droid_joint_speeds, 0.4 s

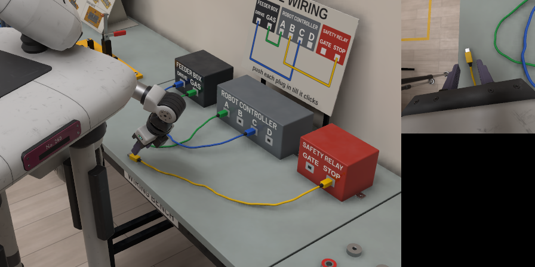R joints -58 108 99 139 96 103 -160, 573 71 62, 9 56 -82, 99 -17 0, 40. Torso joints 593. Base. Camera -581 -849 1049, 72 44 -54, 53 -85 0

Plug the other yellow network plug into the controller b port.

[-0.08, -0.07, 0.24, -0.04, 0.26, -0.10, 0.09, 0.64, 0.000, 0.000, 0.000, 0.000]
